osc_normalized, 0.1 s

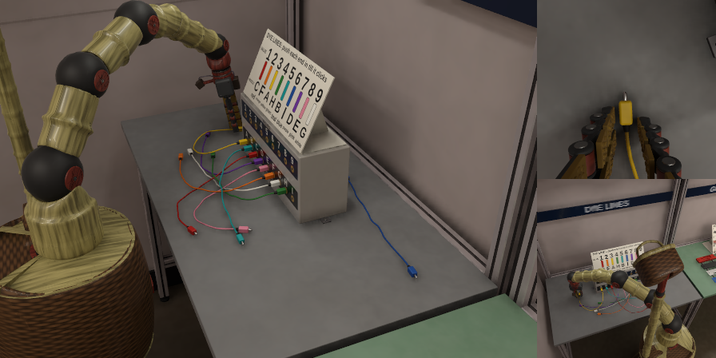R 618 500 877, 16 -5 -99, -33 -94 0, 24. Base. Camera 83 -1185 1737, 31 80 -52, 93 -38 -3

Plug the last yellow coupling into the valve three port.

[0.000, 0.000, 0.000, 0.000, 0.000, 0.000, 1.00, 0.000, 0.000, 0.000]
